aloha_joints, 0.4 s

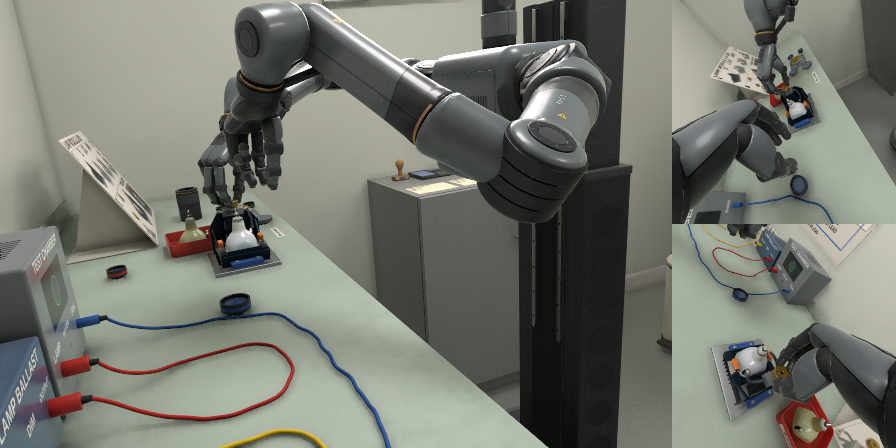R joints 85 81 -81 120 88 -46 20, 574 -142 121, -1 0 -100, 75 66 -1, 16, tips 16 31 123, 25 64 125, 6 63 123, -13 41 57. L joints 51 54 -22 114 92 -87 -11, 535 111 193, 0 0 -100, -31 95 0, 31, tips 16 -23 124, 26 -70 125, 6 -71 125, -13 -41 66. Torso joints 580. Base. Camera 637 889 322, -25 -93 -26, -95 28 -10
[0.899, 0.945, -0.383, 1.986, 1.613, -1.522, -0.193, 0.32, 0.016, -0.023, 0.124, 0.026, -0.070, 0.125, 0.006, -0.071, 0.125, -0.013, -0.041, 0.066, 1.478, 1.406, -1.414, 2.097, 1.529, -0.794, 0.357, 0.17, 0.016, 0.031, 0.123, 0.025, 0.064, 0.125, 0.006, 0.063, 0.123, -0.013, 0.041, 0.057, 0.580, 0.000, 0.000, 0.000]

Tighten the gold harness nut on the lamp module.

[0.902, 0.944, -0.384, 1.983, 1.613, -1.524, -0.194, 0.32, 0.016, -0.024, 0.124, 0.026, -0.070, 0.125, 0.006, -0.071, 0.124, -0.013, -0.041, 0.066, 1.545, 1.320, -1.517, 2.200, 1.048, -1.147, 1.412, 0.01, 0.019, 0.051, 0.116, 0.024, 0.053, 0.121, 0.006, 0.056, 0.120, -0.013, 0.042, 0.056, 0.579, 0.000, 0.000, 0.000]
